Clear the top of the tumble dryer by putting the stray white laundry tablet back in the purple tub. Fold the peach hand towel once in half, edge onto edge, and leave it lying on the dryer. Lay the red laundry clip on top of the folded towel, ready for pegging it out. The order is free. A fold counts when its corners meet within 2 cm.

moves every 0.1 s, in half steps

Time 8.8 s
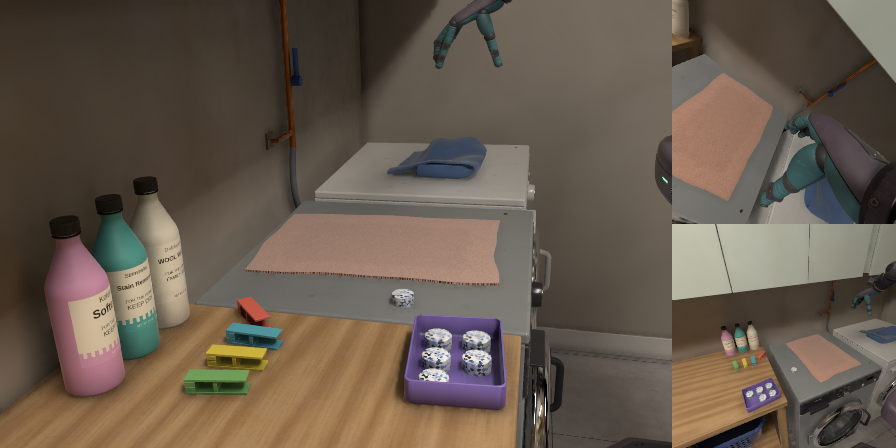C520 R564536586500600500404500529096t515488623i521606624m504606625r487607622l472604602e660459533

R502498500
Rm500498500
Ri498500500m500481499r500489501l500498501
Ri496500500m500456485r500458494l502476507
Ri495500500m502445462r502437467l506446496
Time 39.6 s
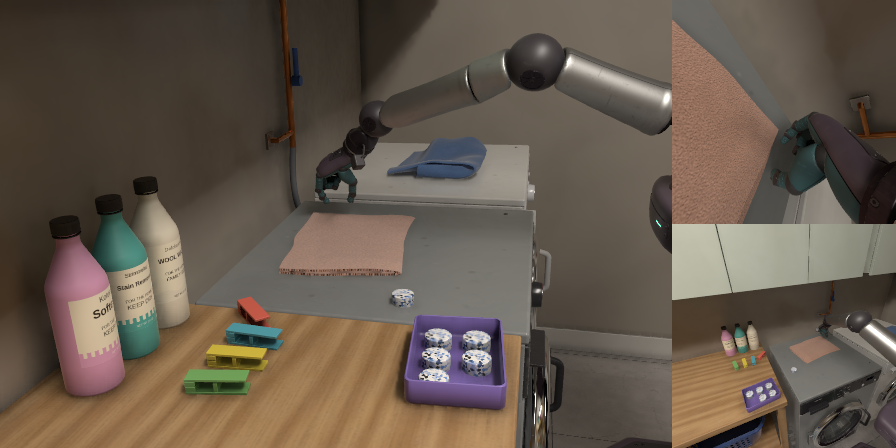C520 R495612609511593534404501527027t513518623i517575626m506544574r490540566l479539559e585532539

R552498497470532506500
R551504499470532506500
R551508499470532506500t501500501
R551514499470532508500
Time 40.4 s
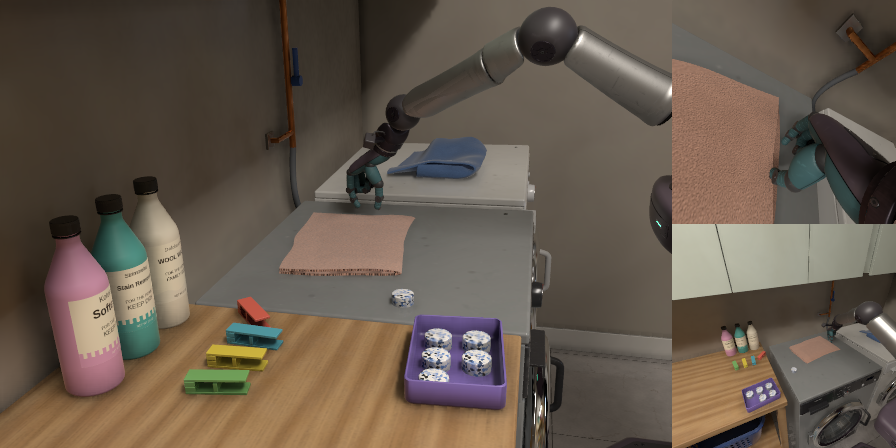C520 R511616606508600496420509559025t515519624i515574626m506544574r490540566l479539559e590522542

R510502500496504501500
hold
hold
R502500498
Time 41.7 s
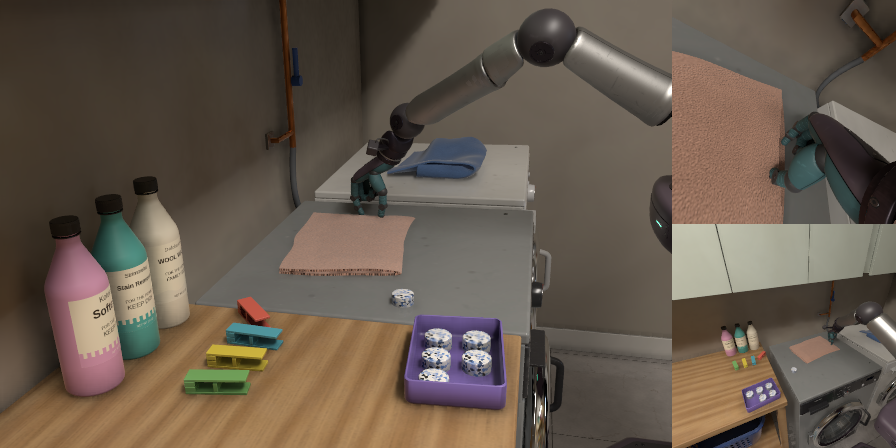C520 R512620606507600494421509561025t515519624i515574625m506544574r490540566l479539559e590523543

hold
R506502499500498500500t500493500i500508500
R509502498500494500500t500492500i500509499
R509502498500492500500t500492500i500509499
R509502498500492500500i500507500
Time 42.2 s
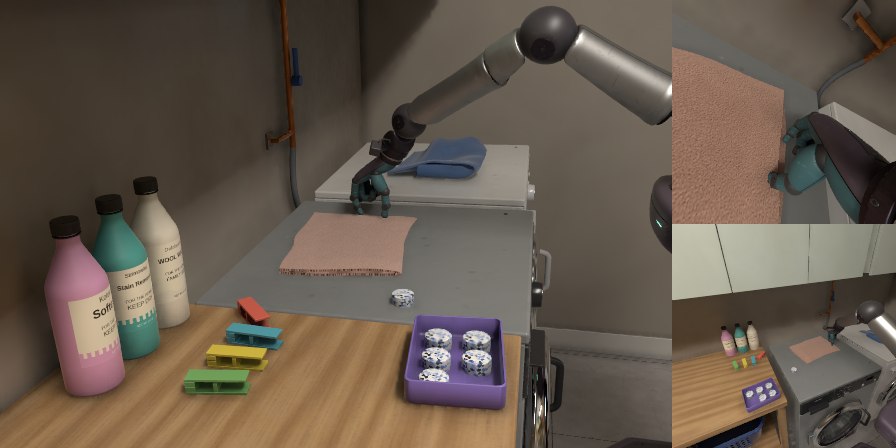C520 R513621605508600495419509558034t515513624i515580624m506544574r490540566l479539559e591522544

R508502500500492502500t500496500i500506500
R509502498500492502500
Ri500505500
Rt500499500i500504501
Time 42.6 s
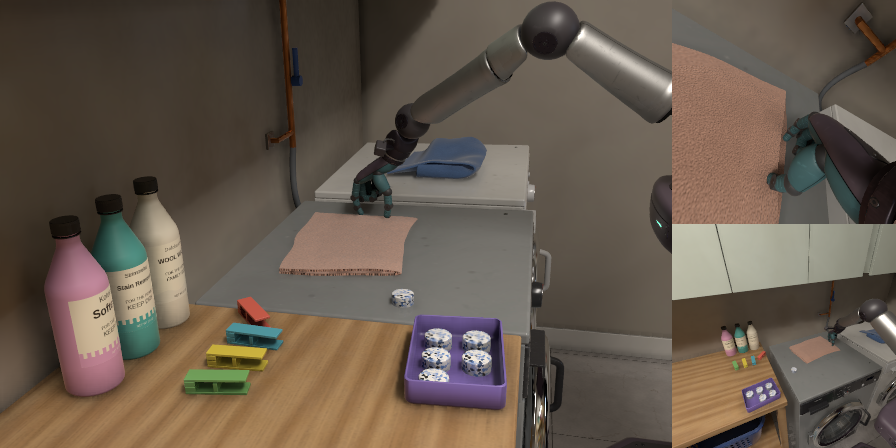C520 R514621605507600495417508555037t515511624i515583625m506544574r490540566l479539559e592520546

Rt499500500i500501501
Rt500506500i501494500m500500499r500500499
Rt500512499i501488499m500500497r500500497l500500497
Rt501516498i502484498l501500497
Ri501489499m500500497r500500497
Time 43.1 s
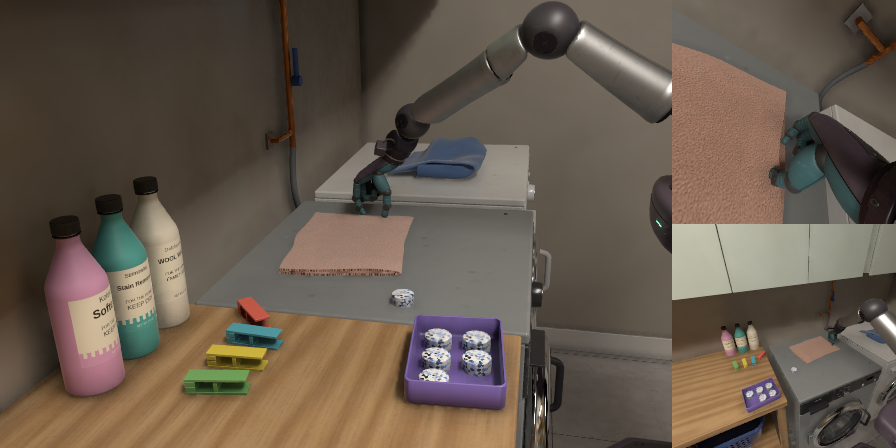C520 R514621605507600495417508555023t515520624i516573624m506544571r490540564l479539557e592520546

Rt500506500i500495500m500500497r500500497l501501498
Rm500500497l500500498
Rt500501501i499500501m500500497r500500497l500500498
R500494502502500500500i500501500
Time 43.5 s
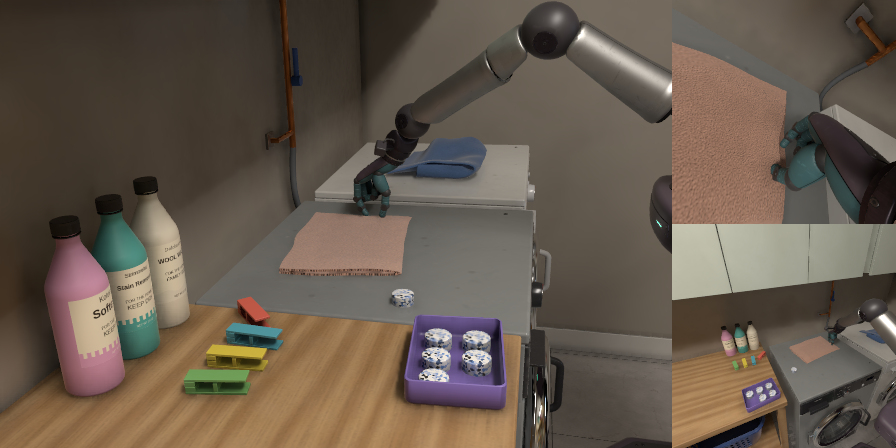C520 R514621605507600495417508555017t515524624i516568625m506544568r490540561l479540555e592520546

R495478503504498499500t499493501i499508501m500500501r500500501l500500501
R483464502509492498500t499484501i499517501m500500505r500501504l501499503e494504480
R465464503518484494500t499481500i499519500m500500506r500500504l500499505
R446472503526478491500i500513500m500500505
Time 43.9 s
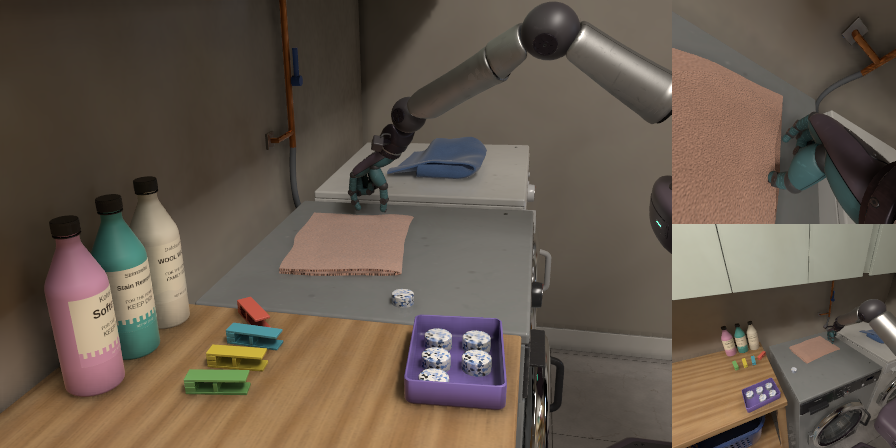C520 R511616606508600500415507552038t514511625i515584626m506544572r490540563l479539557e591521543

R436482503531474488500r500500502l500500502
R430486503533472489500r500500502
R432494504533472489500t501499500
R430500503533472489500
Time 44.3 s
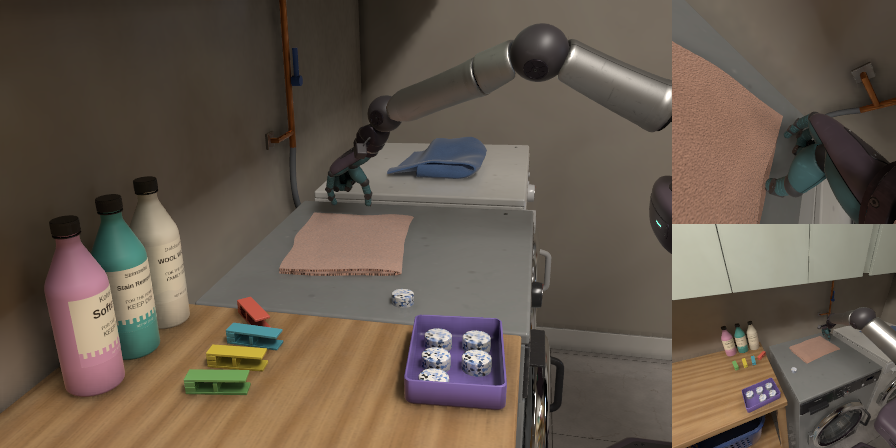C520 R499614607514597521408505538048t515504624i515590626m506544574r490540566l479539559e586530540

R432506504533472491500
R434510504531472490500
R440512505529474490500
R452510504524480493500
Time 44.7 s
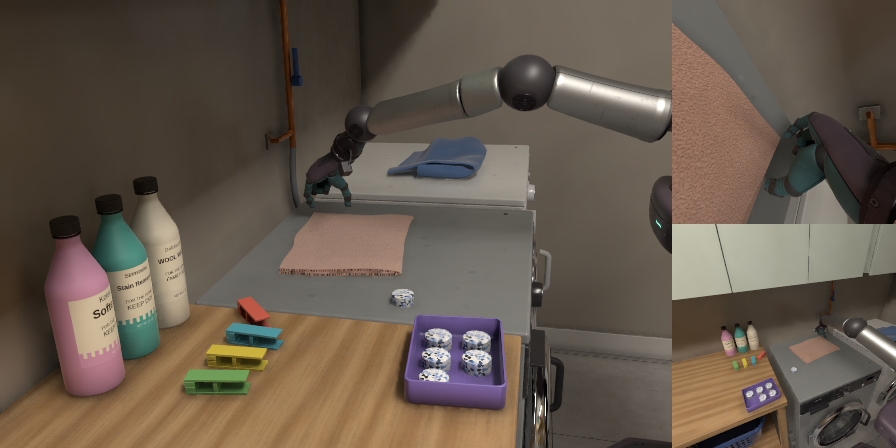C520 R487615609516590541403506523048t515504624i515590626m506544574r490540566l479539559e581543541

R473506502515488497500
R490500500506494499500
hold
hold
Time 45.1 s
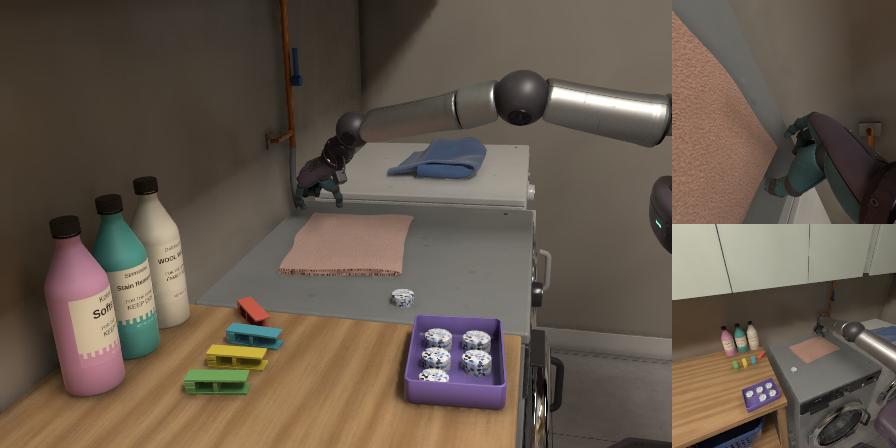C520 R483616609515586548402506518048t515504624i515590626m506544574r490540566l479539559e580548542

hold
hold
hold
R504500501
hold
R504498501
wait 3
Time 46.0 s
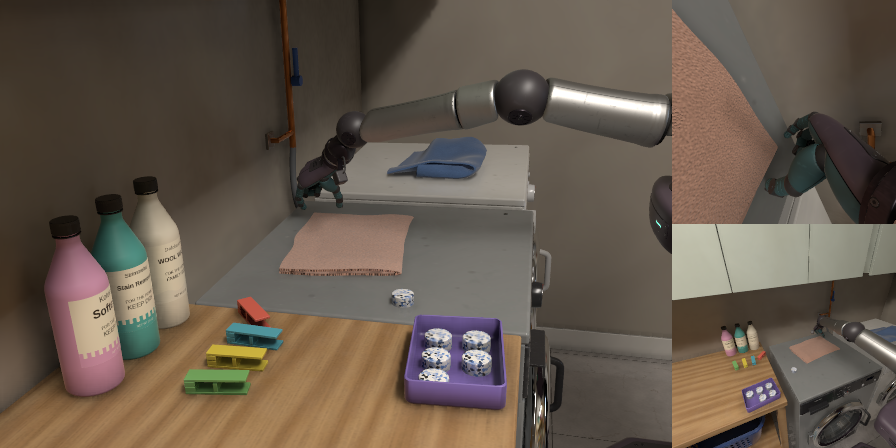C520 R484616609515587548402506518048t515504624i515590626m506544574r490540566l479539559e580548542

R502508502500504500500
R501518504500508500500
R503526505
R502522502
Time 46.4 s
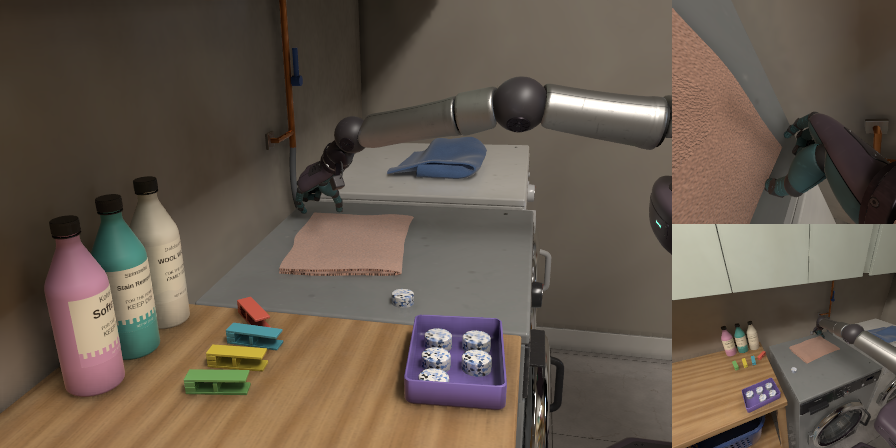C520 R483619610516587547403507522048t515504624i515590626m506544574r490540566l479539559e580551543

R503516503
R504508501
R504504501
hold
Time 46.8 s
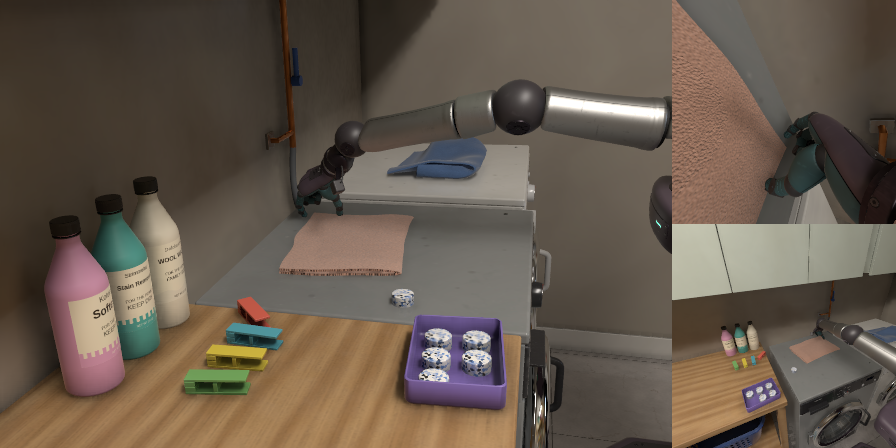C520 R484621610516586547403507522048t515504624i515590626m506544574r490540566l479539559e579553543

R502500500
Rt500499500
hold
Rt500506500i500495500
R506500501t501512500i500489500
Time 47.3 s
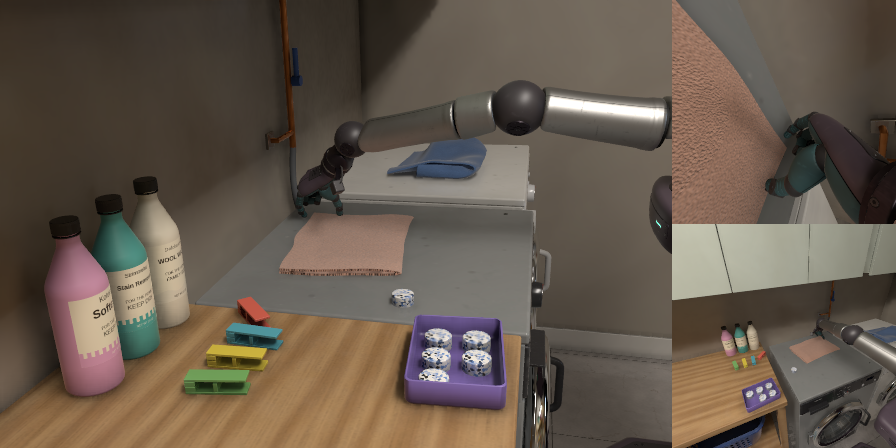C520 R483621610517586547403507522047t514504624i515589626m506544574r490540566l479539559e579553543

R508498500i500489500
R509498498500500500500t501511500i500490500
R509500498i500494499
R509500498500500498500t502520497i502481496m500500497r500501498l500501498
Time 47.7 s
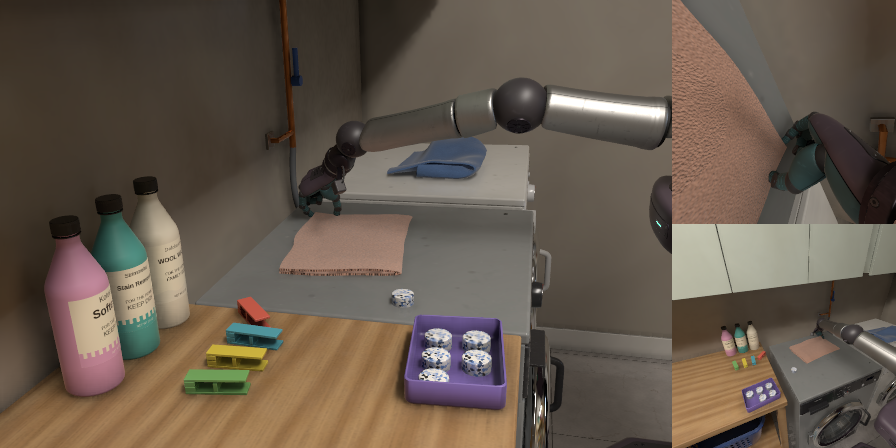C520 R484621610517586547403507522030t514515624i515576626m506544574r490540566l479539559e579552542

R510500500t504532492i504470491r500500497l501500497
R512500501t504532490i504470490m500500497r500500497l501501497
R511498498t500488502i498515503m500500502r500500502l500500502
R511498498500500502500t499477505i496525506r500500502l500500502
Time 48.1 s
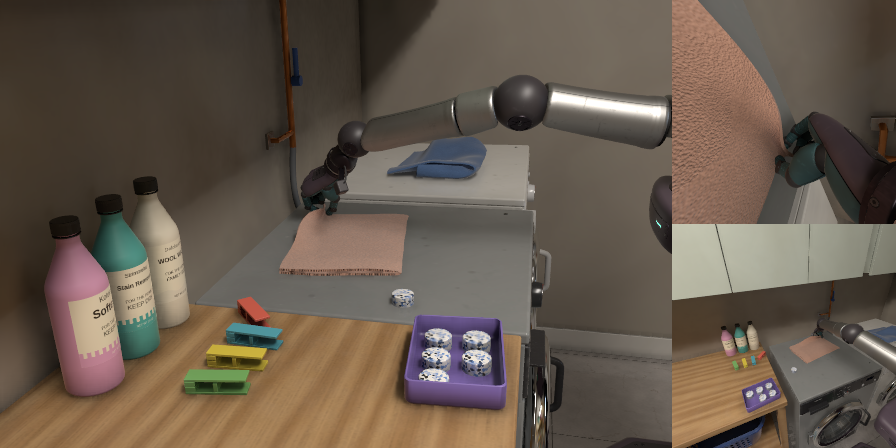C520 R486621609518586548403508522000t516536621i517556621m506544571r490540563l479540557e580550541

Rt500474504i497526505
Rt501482502i499510501m500500501r500500501l500500501
Rt501489500i500498499
Rt501495500i501495500
